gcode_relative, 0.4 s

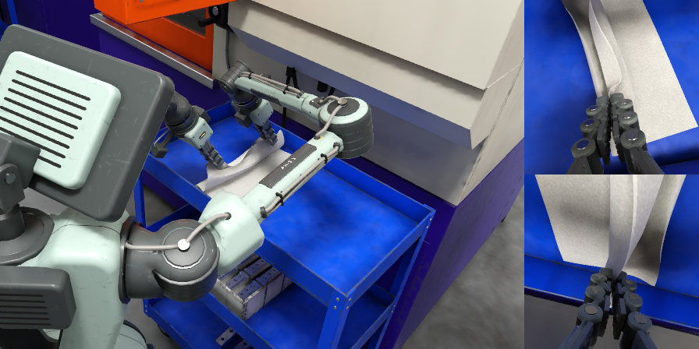R 676 -381 788, 35 -42 -84, 71 70 -6, 3. L 539 -243 805, 35 -42 -84, -71 -71 5, 3. Camera -370 -254 1450, 80 -9 -60, -4 -99 10

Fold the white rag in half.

T1 G91 G1 X9.4 Y13.2 Z15.5 A7.8 B-7.7 C-0.2 S4.0
T2 G91 G1 X15.2 Y13.9 Z34.3 A7.8 B-7.6 C-0.6 S4.8
